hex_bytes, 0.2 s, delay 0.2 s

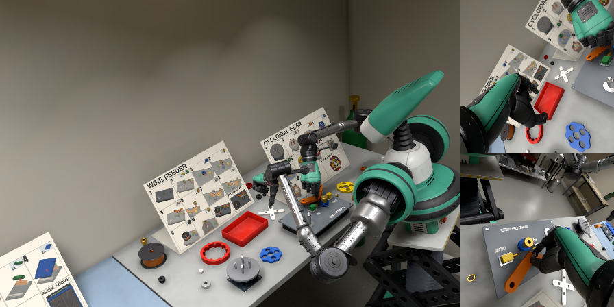R 216 1080 1578, 3 100 4, -8 4 -100, 0, tips 15 36 124, 16 55 126, 6 45 63, -10 43 56, -22 41 51. L 18 963 1412, -16 98 6, 25 10 -96, 33, tips 15 -14 124, 15 -79 126, 7 -44 74, -10 -41 66, -21 -39 59. Base. Camera 1169, -6 48 88, 99 12 0

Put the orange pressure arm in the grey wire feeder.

80080280C800800800FFF800800800800800800800800800800800800800800800800800800800800800A73800800800800800800800800800800800800800800800800800800
